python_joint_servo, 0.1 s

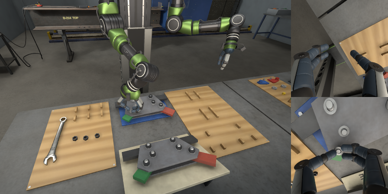R joints -16 13 66 -30 -105 -50, 485 -157 47, 0 0 -100, 42 91 0, 10, tips 0 -15 129, 12 12 131, -12 12 131. L joints 52 -6 108 40 -97 101, 349 452 164, -1 0 -100, 83 -56 0, 55, tips 0 37 146, 12 -35 146, -12 -36 146. Torso joints 843. Base. Camera 969 -243 537, -74 24 -63, 28 96 4
right.servo_j([-0.286, 0.228, 1.155, -0.529, -1.841, -0.877])
right.gripper.move(0.010)
right.move_thumb(0.000, -0.015, 0.129)
right.move_index(0.012, 0.012, 0.131)
right.move_middle(-0.012, 0.012, 0.131)
left.servo_j([0.911, -0.100, 1.886, 0.700, -1.700, 1.757])
left.gripper.move(0.055)
left.move_thumb(0.000, 0.037, 0.146)
left.move_index(0.012, -0.035, 0.146)
left.move_middle(-0.012, -0.036, 0.146)
torso.move(0.843)
base.move(0.000, 0.000, 0.000)

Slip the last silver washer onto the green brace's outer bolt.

right.servo_j([-0.285, 0.235, 1.129, -0.527, -1.824, -0.869])
right.gripper.move(0.000)
right.move_thumb(0.000, -0.007, 0.125)
right.move_index(0.012, 0.005, 0.127)
right.move_middle(-0.012, 0.006, 0.127)
